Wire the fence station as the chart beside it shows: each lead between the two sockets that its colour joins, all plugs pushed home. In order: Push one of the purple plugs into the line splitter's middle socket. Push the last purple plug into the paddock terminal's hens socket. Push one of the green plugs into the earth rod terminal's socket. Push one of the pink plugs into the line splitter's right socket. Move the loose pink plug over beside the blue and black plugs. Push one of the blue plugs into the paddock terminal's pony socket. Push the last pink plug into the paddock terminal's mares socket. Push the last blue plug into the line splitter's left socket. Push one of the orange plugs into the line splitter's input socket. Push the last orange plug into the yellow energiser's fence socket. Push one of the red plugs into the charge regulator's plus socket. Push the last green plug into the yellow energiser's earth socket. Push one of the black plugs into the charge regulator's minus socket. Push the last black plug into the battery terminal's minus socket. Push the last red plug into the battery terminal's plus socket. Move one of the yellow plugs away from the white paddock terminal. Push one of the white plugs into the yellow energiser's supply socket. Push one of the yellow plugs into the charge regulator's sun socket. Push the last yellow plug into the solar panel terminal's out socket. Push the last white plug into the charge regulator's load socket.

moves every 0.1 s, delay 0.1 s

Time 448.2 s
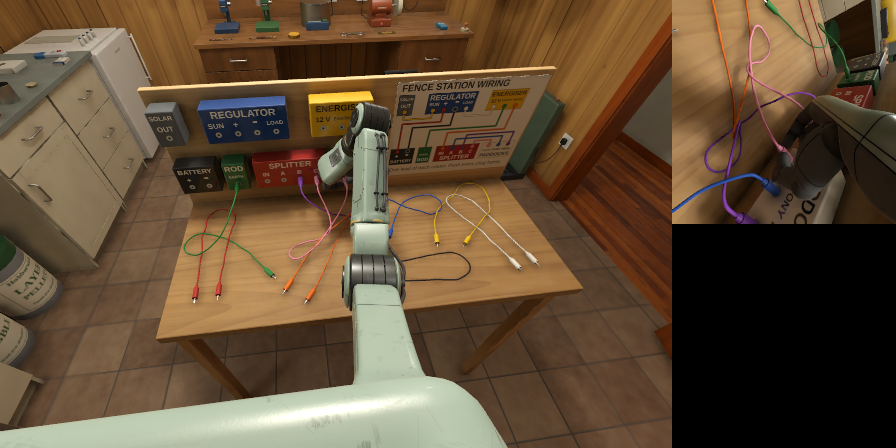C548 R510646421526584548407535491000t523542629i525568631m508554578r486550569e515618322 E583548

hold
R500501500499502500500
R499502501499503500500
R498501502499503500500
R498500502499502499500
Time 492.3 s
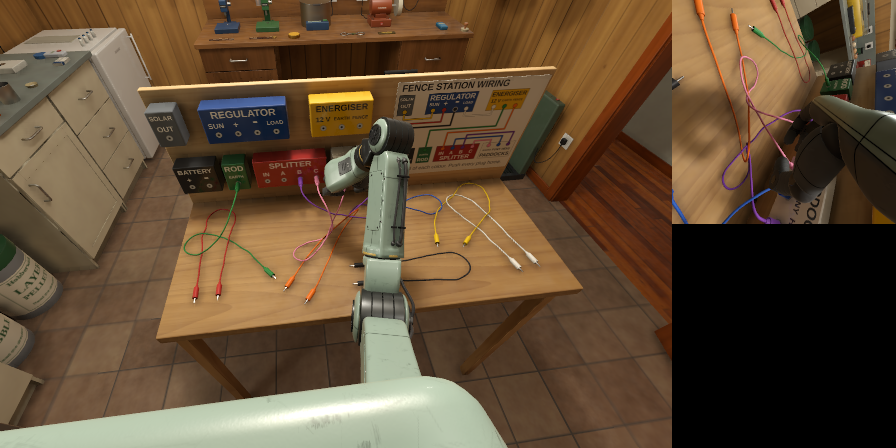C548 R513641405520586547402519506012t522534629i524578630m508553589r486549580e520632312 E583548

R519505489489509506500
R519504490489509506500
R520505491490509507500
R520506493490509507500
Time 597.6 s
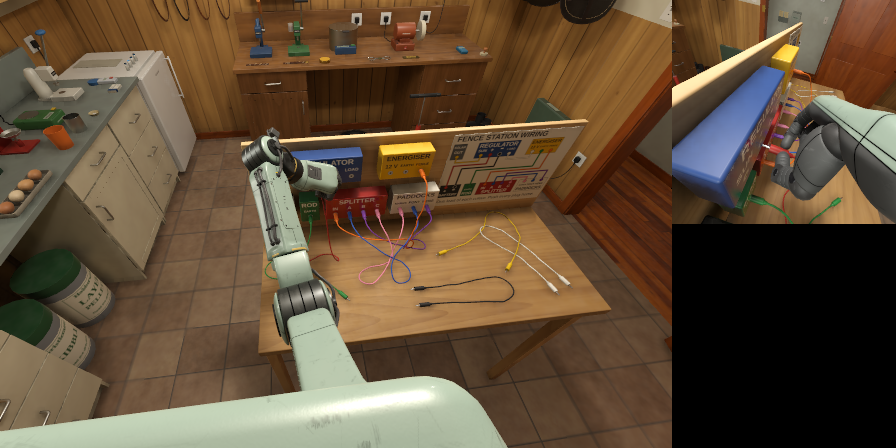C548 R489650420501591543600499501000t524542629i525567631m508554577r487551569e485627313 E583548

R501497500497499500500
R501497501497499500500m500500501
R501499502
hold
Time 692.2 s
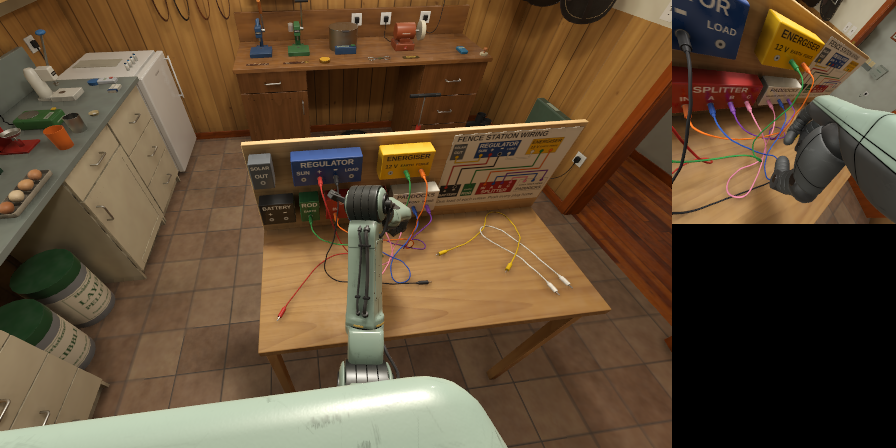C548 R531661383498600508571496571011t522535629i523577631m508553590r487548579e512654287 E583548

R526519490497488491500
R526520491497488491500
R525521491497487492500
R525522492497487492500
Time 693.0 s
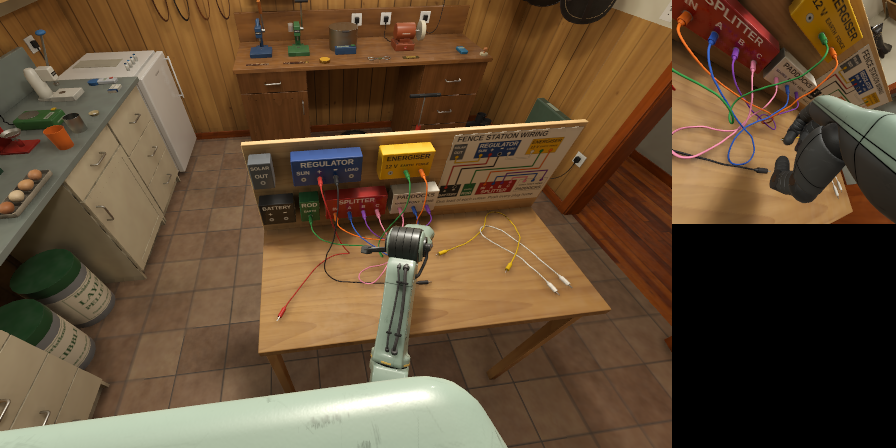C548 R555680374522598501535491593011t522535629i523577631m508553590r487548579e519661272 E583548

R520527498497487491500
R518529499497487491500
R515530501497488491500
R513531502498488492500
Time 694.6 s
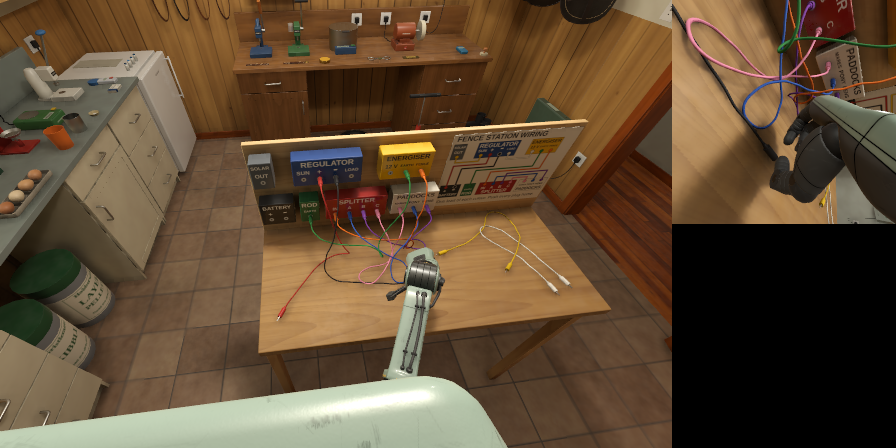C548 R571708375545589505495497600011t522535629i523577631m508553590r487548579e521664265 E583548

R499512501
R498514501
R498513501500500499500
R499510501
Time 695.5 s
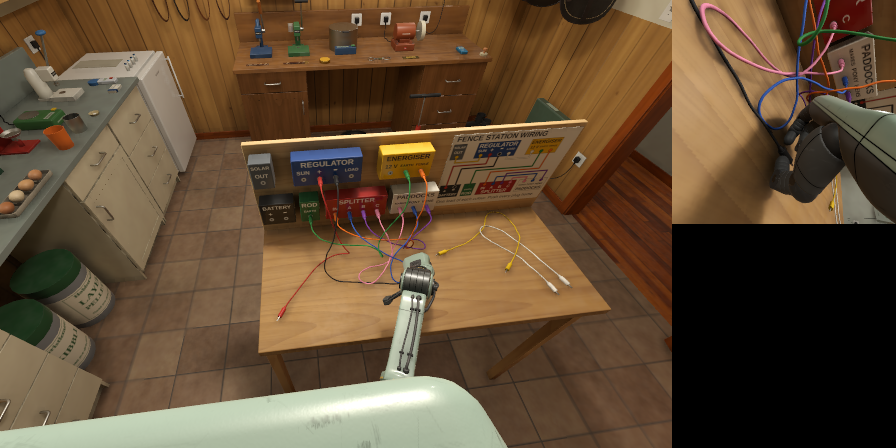C548 R570715376546589505495497600011t522535629i523577630m508553590r487548579e521664265 E583548

R500503499
Ri500496501
Ri500496501
Rt500501500i500496501
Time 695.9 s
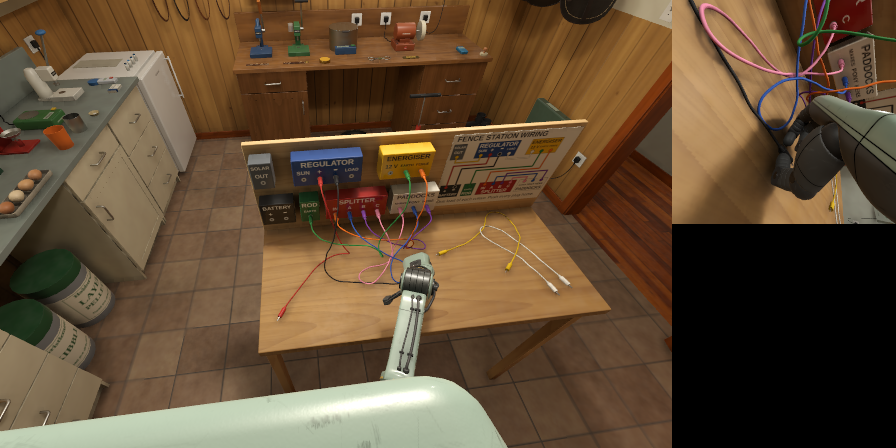C548 R570715376546589505495497600005t522540629i524574630m508553590r487548579e521664265 E583548

Rt500502500i500495500
Rt500503500i500495500
Rt500504500i500495500
Rt500500499i500499500
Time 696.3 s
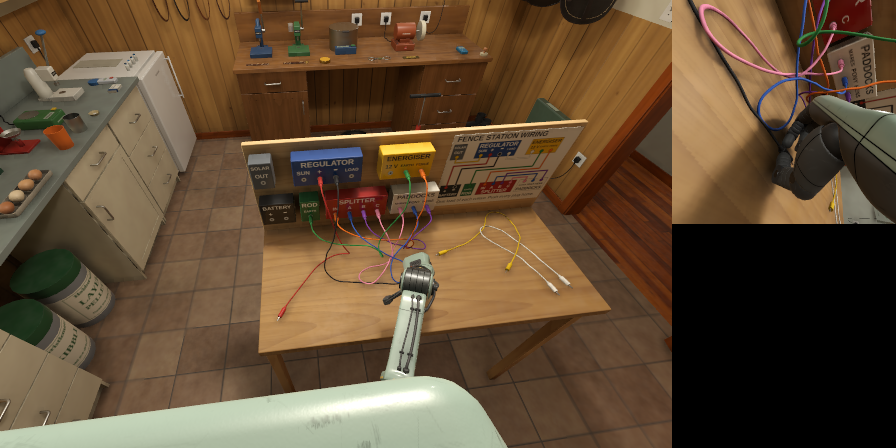C548 R570715376546589505495497600001t522541629i524570630m508553590r487548579e521664265 E583548

Rt501501498i501498499m500500498r500500499
Rt501504498i501496498m500499496r500500496
Rt501504498
Rt500505498m500500496r500500496
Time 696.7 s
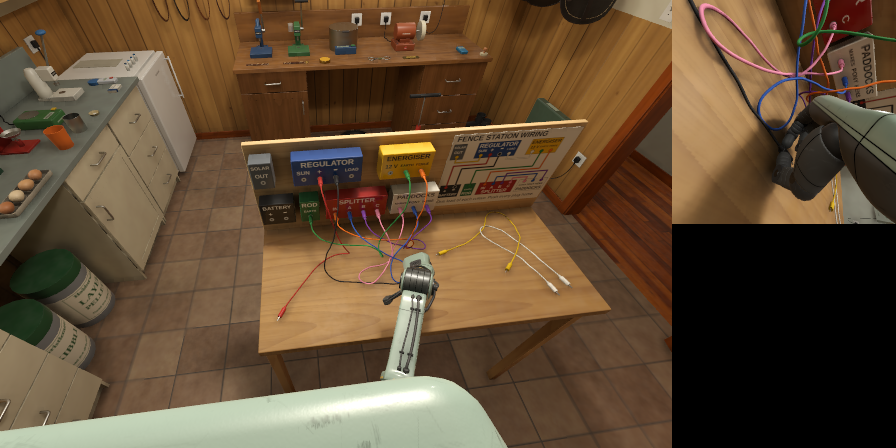C548 R570715376546589505495497600000t522542628i525569630m508553588r487548578e521664265 E583548

Rm500500496r500500497
Ri501495498m500500496r500500497
Rm500500496r500501497
Rm500500496r500501497
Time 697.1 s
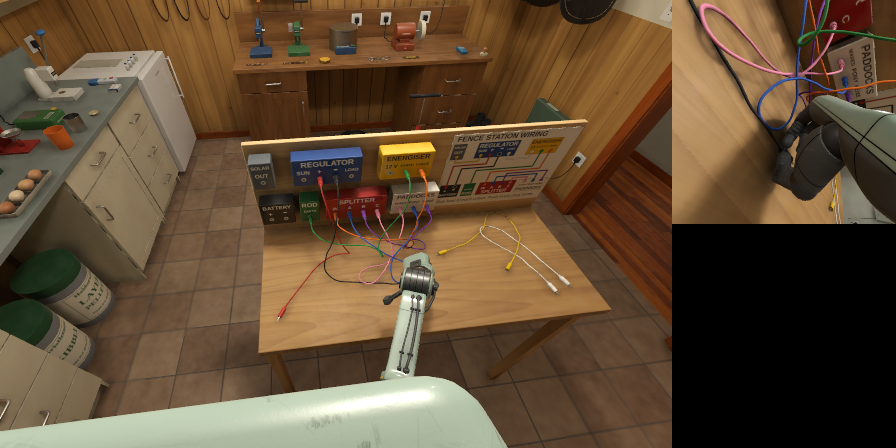C548 R570715376546589505495497600000t522542628i525569630m508552583r487548573e521664265 E583548

hold
Rm500500497r500501497
hold
Rt501505498m500501498r500501498
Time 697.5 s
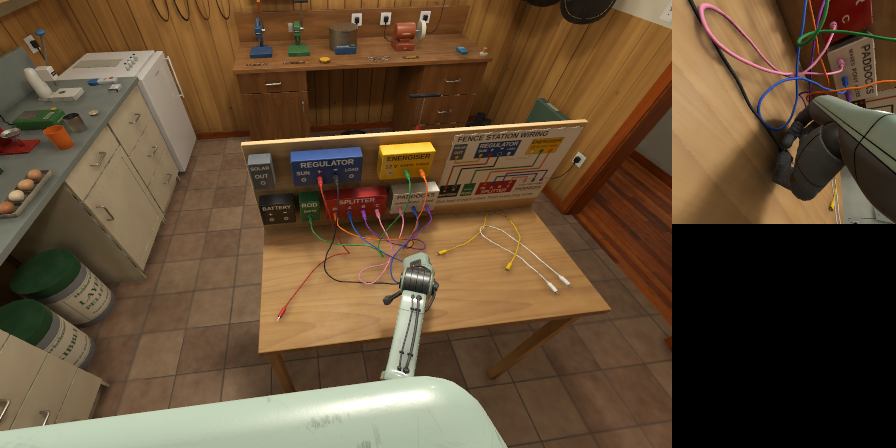C548 R570715376546589505495497600000t522542628i525569630m508552578r487550570e521664265 E583548

R500500498t501506498i500494498m500502498r500502499
R500497498t501507497
R500494499i501493497
R500491500t501505498i501495498
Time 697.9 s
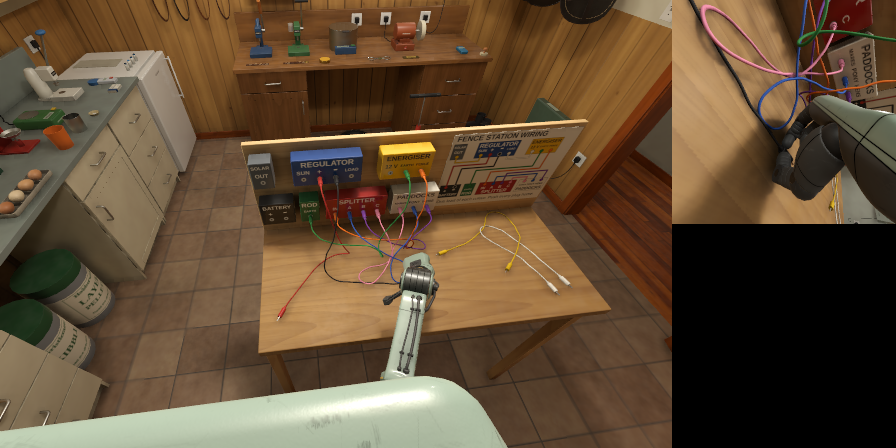C548 R570714376546589505495497600001t522542629i524569630m508554576r487552568e521664264 E583548

R500489500t501503499i501497499m500500501
R500489500m500499502r500499501
R500493500
Rm500499502r500499502
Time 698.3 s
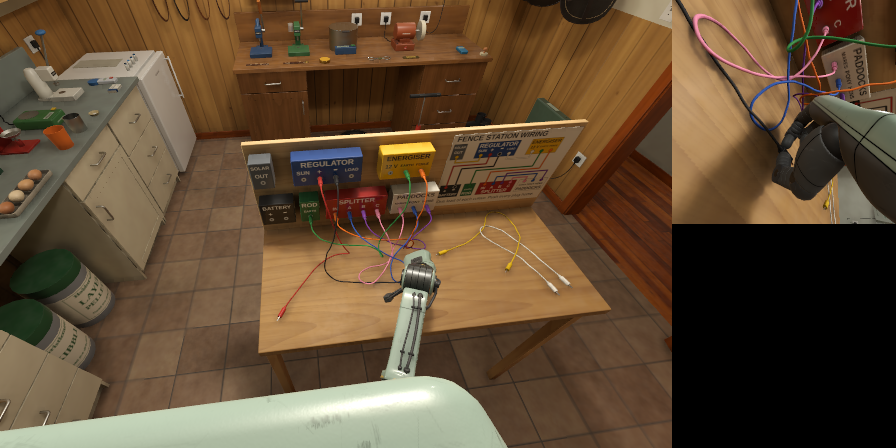C548 R570710376546589505495497600001t522542629i525569631m508554576r487552568e521664264 E583548

hold
hold
R499499498500498500500
R497497495500497500500
R494495491501495500500
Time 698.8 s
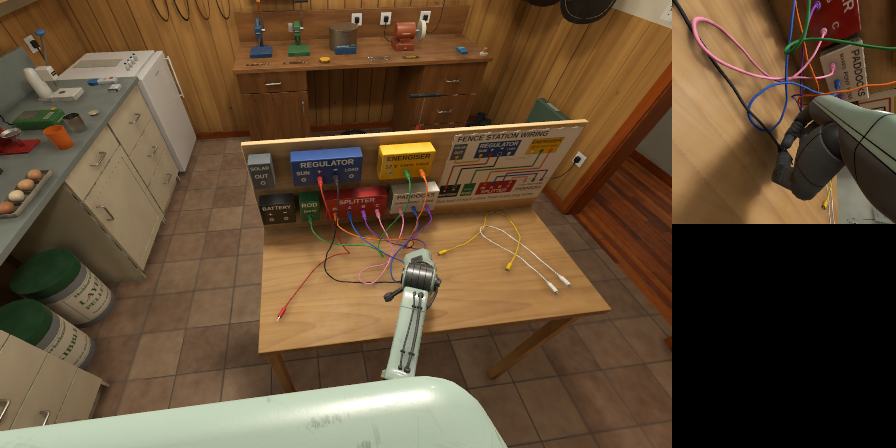C548 R570709375546589505494497600000t522542629i525569631m508553578r487551570e521664264 E583548

R490493487501492501500
R486492483500489501500i500497498
R482490482500487501500
R480490483499486501500t500504498i500496498m500500499r500500499
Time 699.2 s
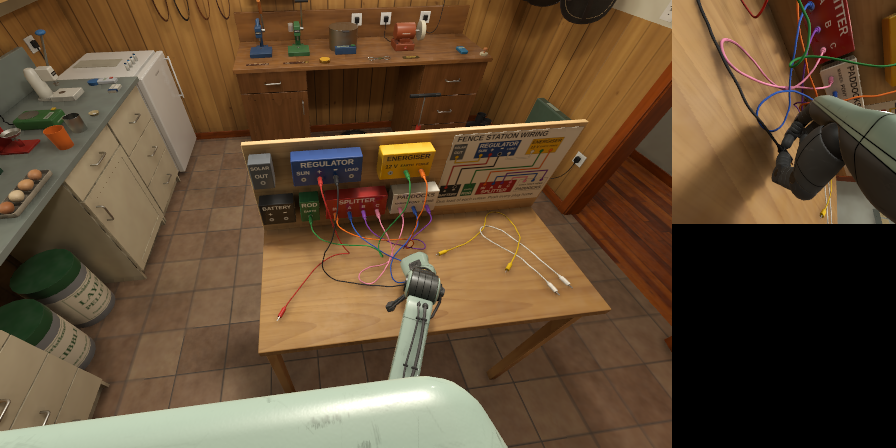C548 R565706370544589511482496598000t522542629i525569631m508553578r487551570e519666258 E583548

R478491485499485500500t501505498i501495498r500501499
R476493488499485500500t501506497i501495497m500501498r500501498
R474494491499485501500t501507497i501494497
R472496492499485500500i501493497
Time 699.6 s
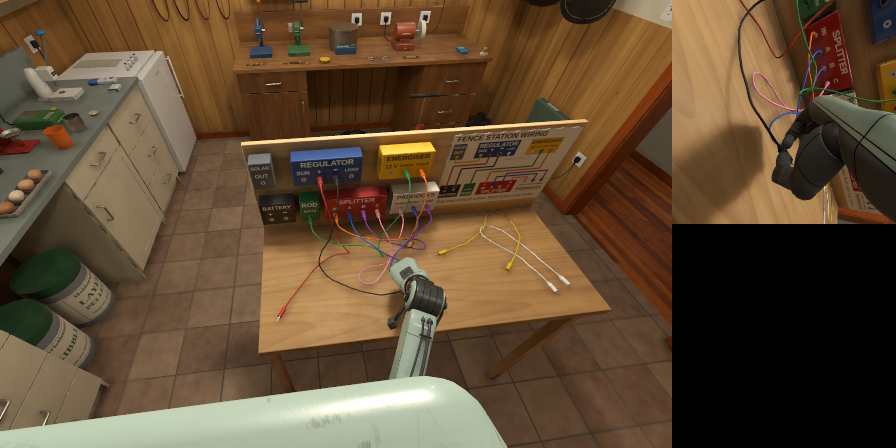C548 R556702364541589520461497592000t523542629i525568630m508553577r487552568e516667251 E583548

R472496493499485500500
R472497494498485500500
R472497494498484500500
R471498494499485500500
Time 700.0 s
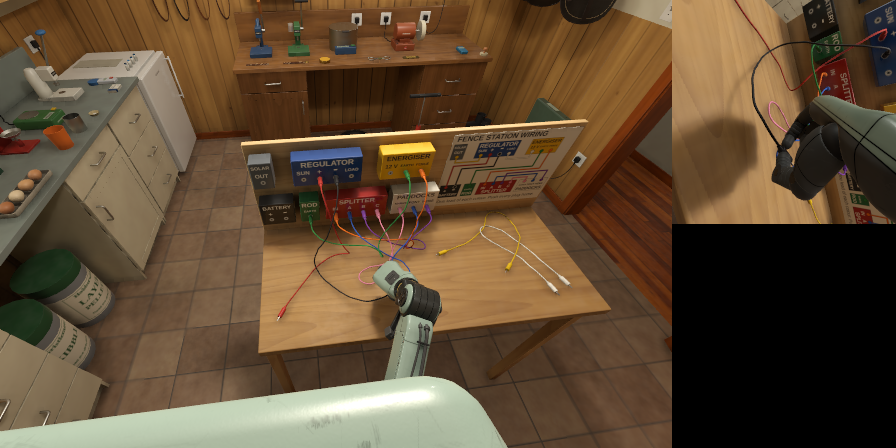C548 R543700362536589528441499581000t522542629i524568631m508554576r487552568e515668248 E583548

R470498495499486499500
R470497495498486499500
R471497495498486500500
R471498495499486500500
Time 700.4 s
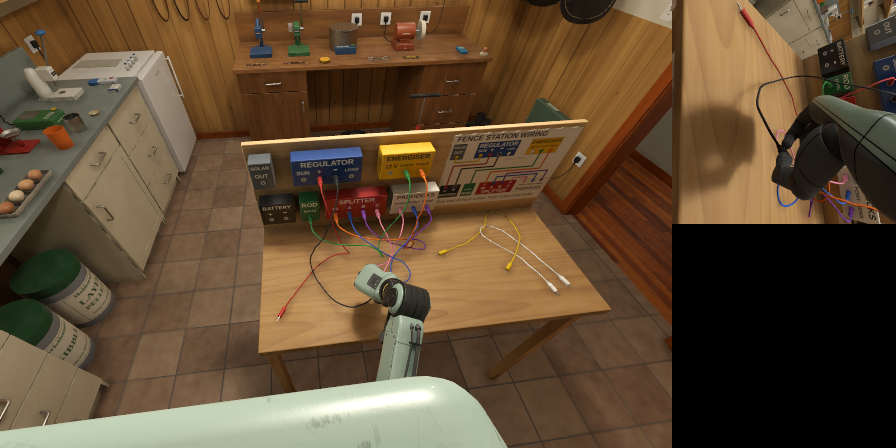C548 R530699360531589534424501565000t522542629i524568631m508554576r487552568e514668247 E583548

R471497495499487499500
R470497495499487499500
R470497496499488499500i501494496m500500499
R471497497499489499500t500506497i501495497
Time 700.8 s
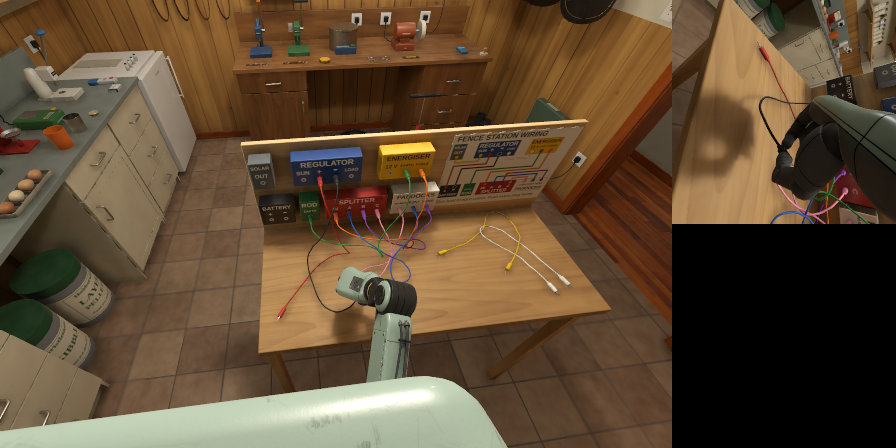C548 R517698358525589538413504548000t522542629i524568631m508554576r487552568e513668247 E583548

R470496500499490499500
R471495503499491500500t500504498i501496498
R472495506500491500500i501497498m500500501
R472495507500491499500i501496498
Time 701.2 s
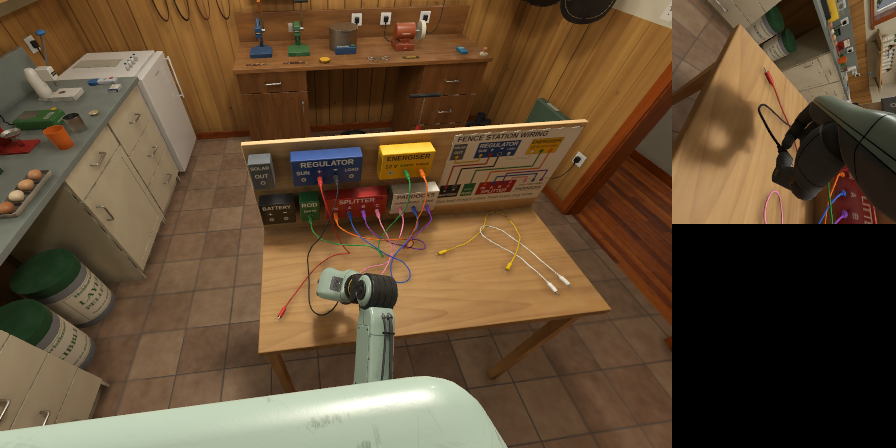C548 R504696359521589541406506534000t522542629i524568631m508554575r487552568e511668249 E583548

R472496509499492499500t500503499i500497498m500500502r500500501
R473496512500493500500r500499501
R474496514500493500500
R475496515500493499500t501504498i501496498
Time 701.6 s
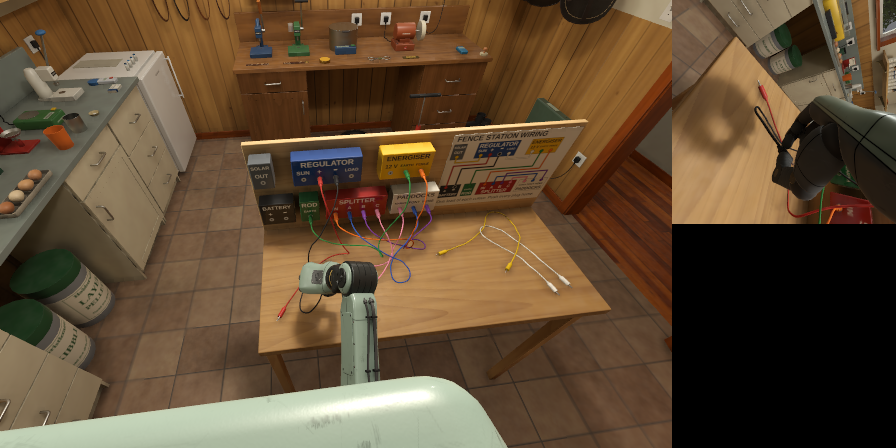C548 R491694364517589543403508523000t522542629i524568630m508554577r487551568e510666256 E583548

R475496517500493499500
R476496518500494500500
R477496518500494500500t501505498i501495497m500500499r500501499
R478496520500494499500t501506498i501494497
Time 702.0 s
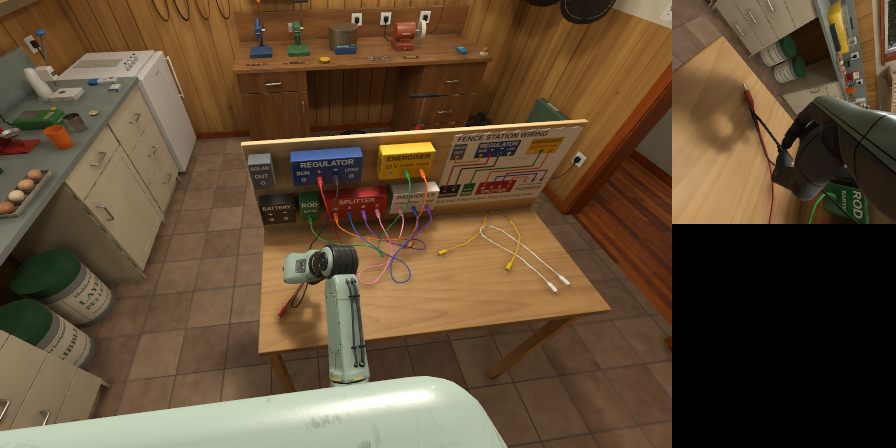C548 R481693371514589544401509513000t522542629i525568630m508554577r487551569e507664266 E583548

R479495522500494499500t501507497
R482495523500494500500i501493497m500500499
R484496524500494500500i501493496
R487496526500495499500t500508497i501492496
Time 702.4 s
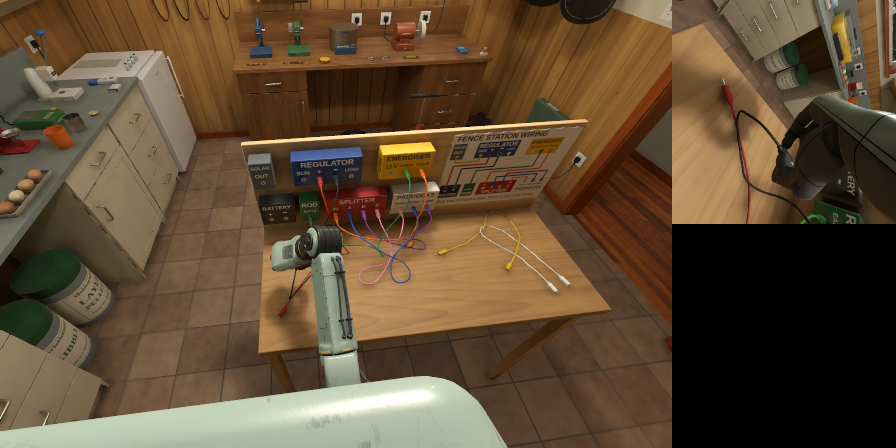C548 R472691381511589545401511503000t523542629i525568631m508554576r487552568e504659278 E583548

R490496528501496499500
R491496528501496499500
R492496528500496499500
R493497528501496499500
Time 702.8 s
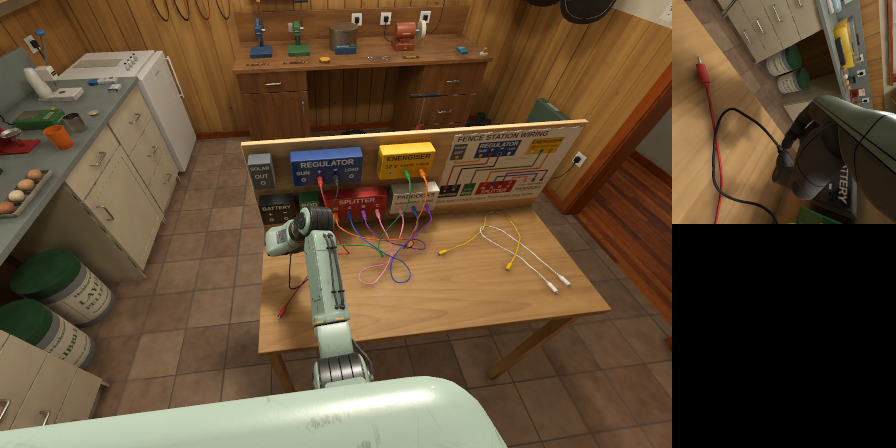C548 R467690394510588545401513497000t522542629i524568631m508554576r487552568e501651290 E583548

R493498527501497499500
R494498525
R495497522500499500500
R497498519501499500500
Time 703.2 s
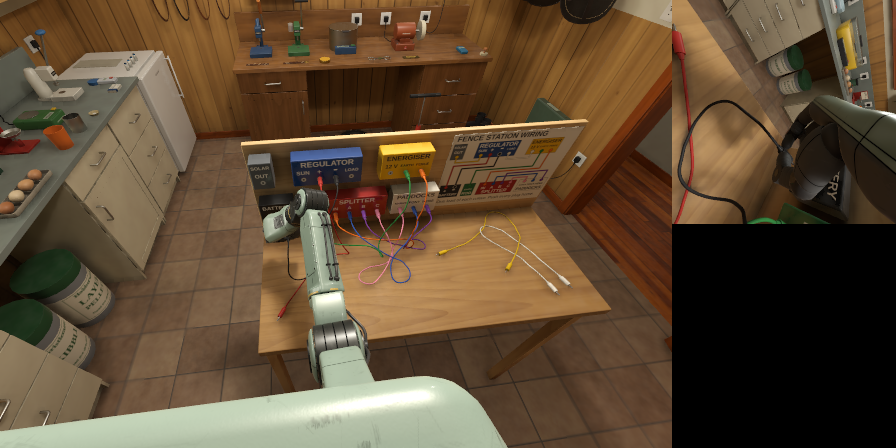C548 R464689406510588546401515492000t522542629i524568631m508554576r487552568e499642302 E583548

R498499517501499500500
R498500513
R499499509
R499499506t501506497i501493496
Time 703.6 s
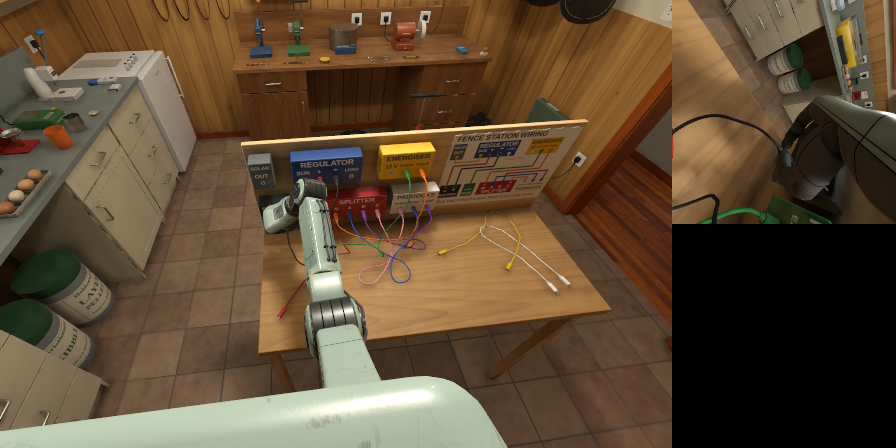C548 R463688414509588546402515491000t522542629i524568631m508554576r487552568e498634309 E583548

R499499504t501504498i501495497
Ri501496498m500500501
R500500500m500499502r500499501
Rr500499502
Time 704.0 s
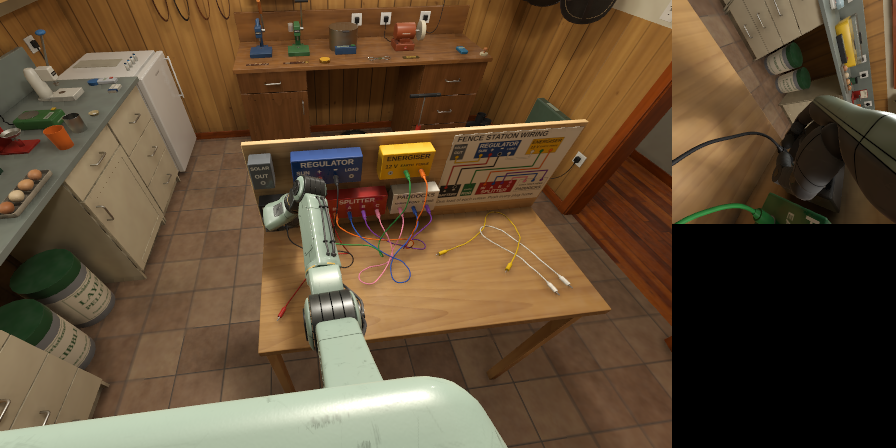C548 R462688416509588546401515491000t522542629i524568631m508554576r487552568e497632311 E583548

Rt501503499
hold
hold
hold
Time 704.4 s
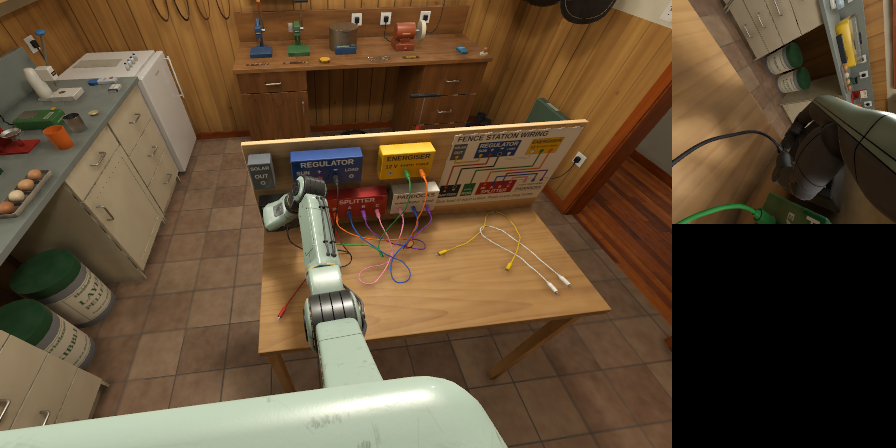C548 R462688416509588547401515491000t522542629i525568631m508553578r487551570e498632311 E583548

hold
hold
hold
hold
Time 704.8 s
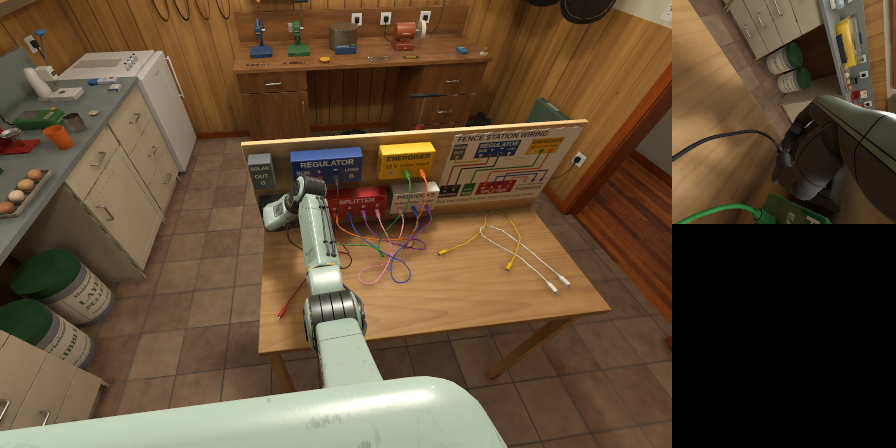C548 R462688416509588547401515491000t522542629i525568631m508553578r487551570e498633311 E583548

hold
hold
hold
R499500501499501500500
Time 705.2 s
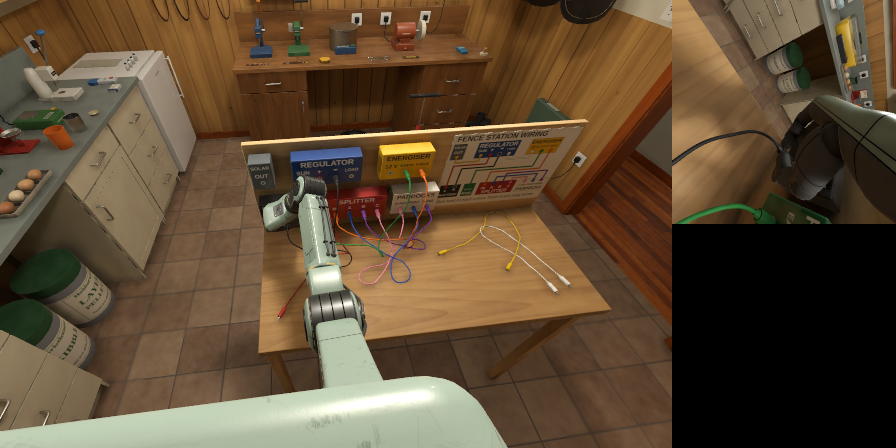C548 R462688416509588547401515491000t522542629i525568631m508553578r487551570e498633311 E583548

R498500502498501500500
R498500502498501500500
R498500501498501500500
R499499502
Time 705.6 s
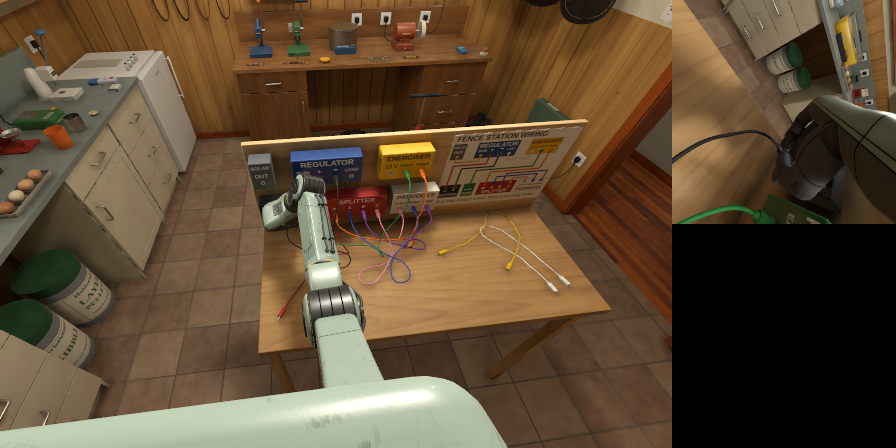C548 R462689416510589544401515492000t522542629i525568631m508553578r487551570e497631312 E583548

hold
R500500501
hold
R500500501
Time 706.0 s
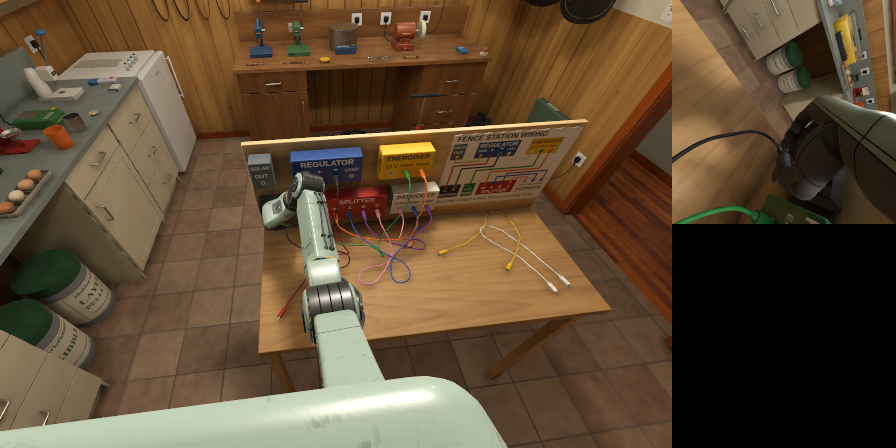C548 R462688417510590543401514492000t522542629i525568631m508553578r487551570e497629314 E583548

R500500501
hold
hold
R500499500t501505498m500500501
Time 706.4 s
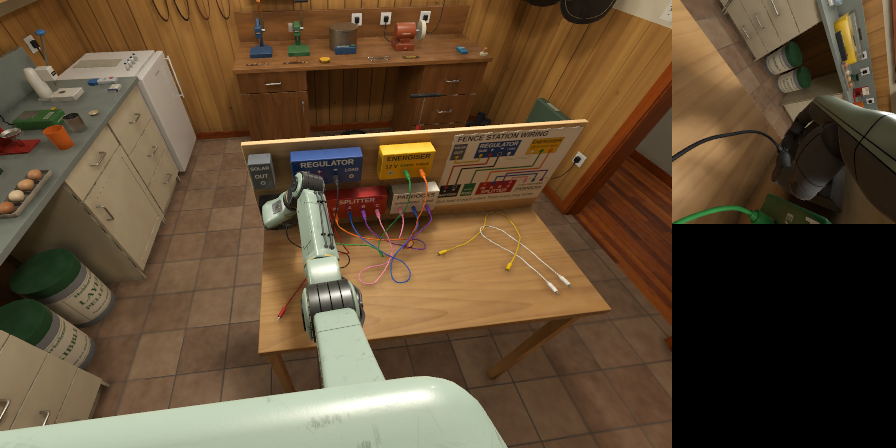C548 R462689418510590543401514492000t522542629i525568631m508553578r487551570e497628314 E583548

Ri501495497m500501500r500500499
R500499501t501506497m500501499r500501499
R500499501501500500500i501494497m500501498r500501498
R500500501
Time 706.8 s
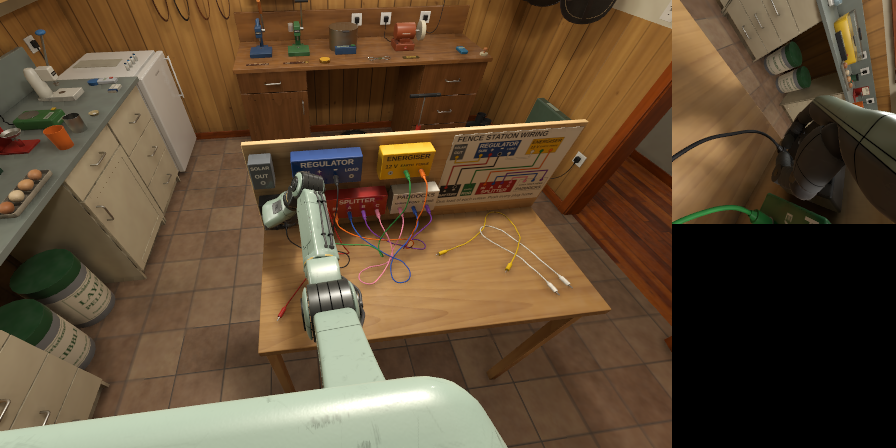C548 R462688418510590543401514492000t523542629i525568631m508554578r487551569e497628314 E583548

R500500502501500500500
R500500502501500500500
R500500502502500500500t500507497
R500500503t500508497i501492496
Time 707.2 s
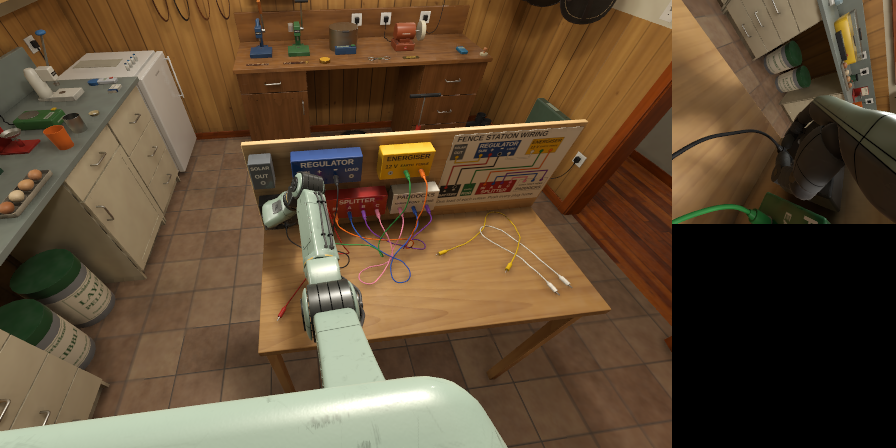C548 R462688418510589545401515492000t523542629i525568631m508554576r487552568e497629314 E583548

R500500503501499500500t500509496i501491495
Rt501510495i502490495
Rt501512494i502489494
Rt501513494
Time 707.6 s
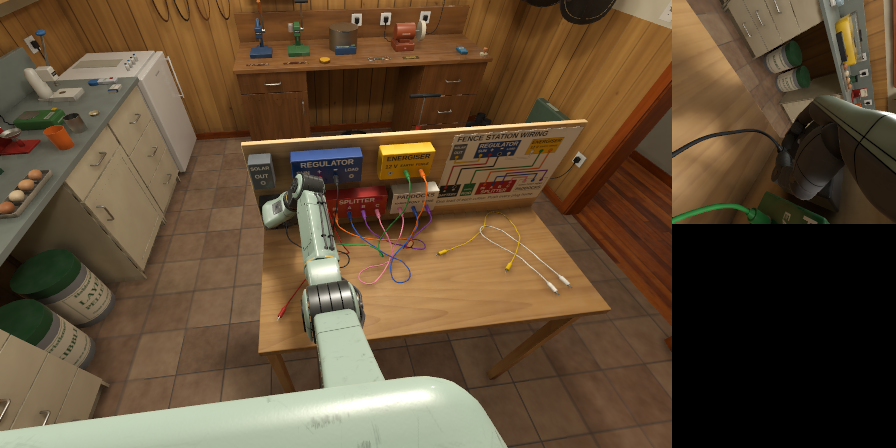C548 R461689419509588546401515492000t523542629i525568631m508554576r487552567e497629314 E583548

hold
R500500502500501500500t501510495i502491495
Rt500503498i501497498
Rt500499500i500501500
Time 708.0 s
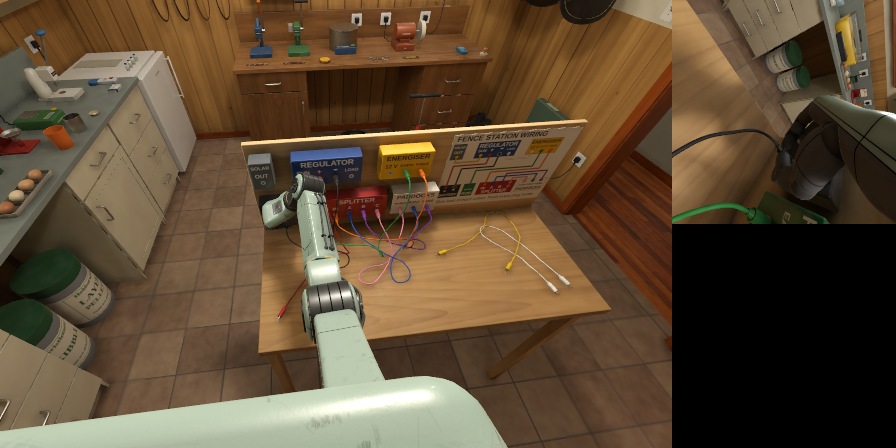C548 R461689419509588547401515492000t523542629i524568631m508554576r487552567e497629314 E583548

hold
Rt500498500
Ri500501500
Rt500497500i499503500
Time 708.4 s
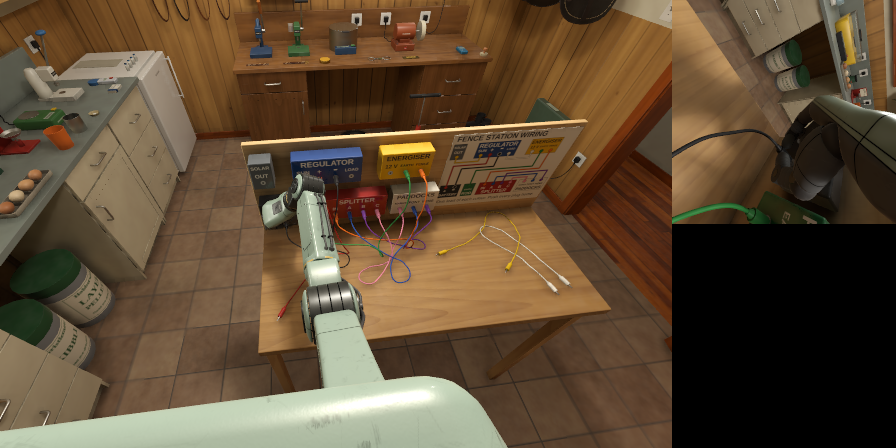C548 R461689419509588547401515492002t523541629i524569631m508554576r486552567e497629314 E583548

R500500501t500494500i499508500m500499504r500498503
Rt499496500m500499507r500499506
Rm500500507r500496508
Ri500501500m500500507r500499511
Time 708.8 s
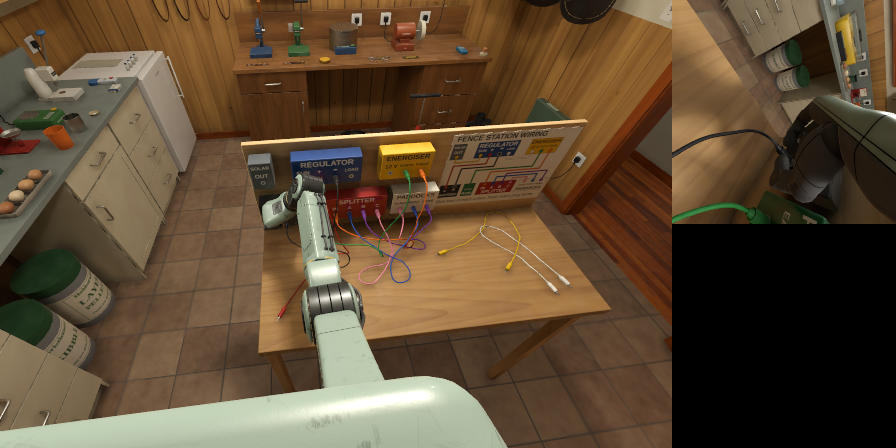C548 R461688419509588547401515492010t523536629i524576631m508553580r486550570e497629314 E583548

Rm500499506r500500510
R499501502500500500500r500502510
R499501502503500500500m500500502r500502507
R499502502506499500500m500500501r500502505
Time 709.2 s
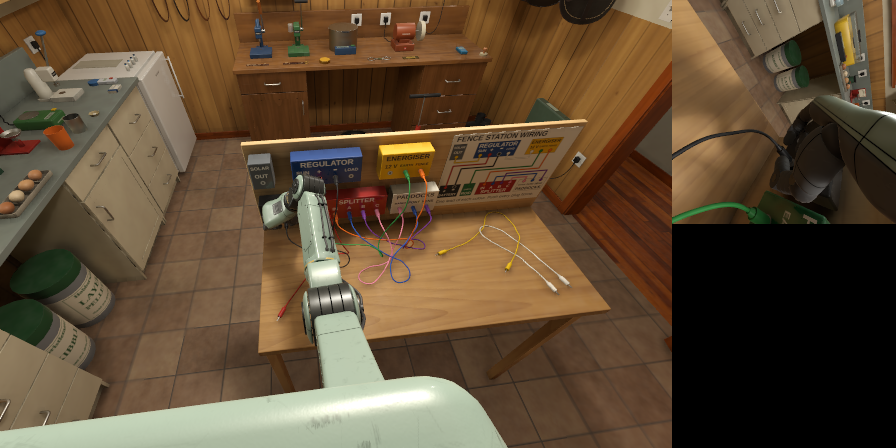C548 R462688419509587548401514492010t522535629i524577631m508552588r486547581e497630313 E583548

R499503502508499501500r500501503
R500503501508499501500r500501503
R500503499509499501500r501499500
R500503499509498501500r500500495
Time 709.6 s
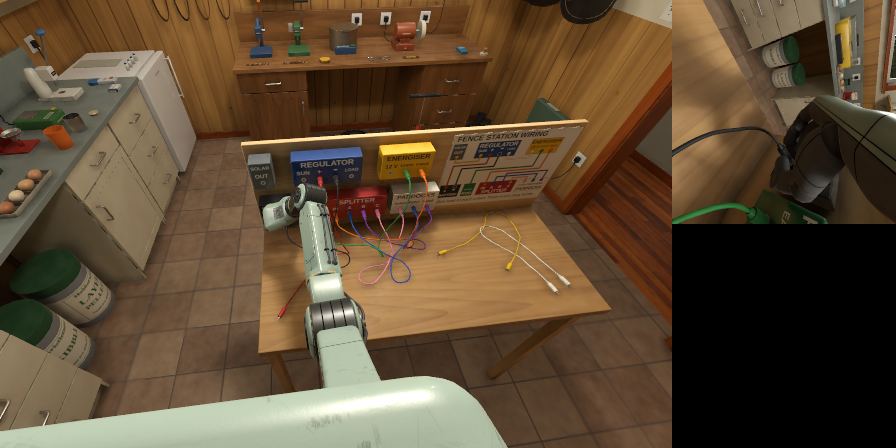C548 R461689420507581558401514491010t522535629i524577631m508552589r486549587e498636308 E583548

R500504499509498501500r500499493
R500502499509499501500
hold
R500500500502499500500
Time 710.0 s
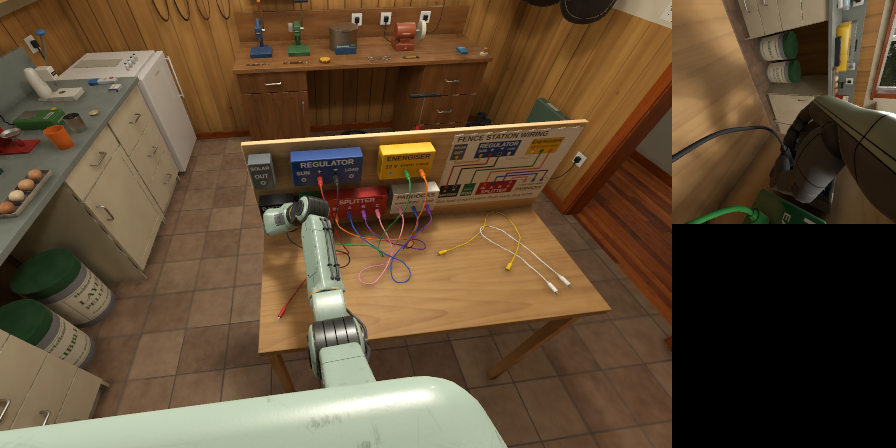C548 R461690421504573569401514491010t522535629i524577631m508552589r487548580e499643301 E583548

hold
hold
R501501499t500502500i500498500
R501501498t500505500i500495500
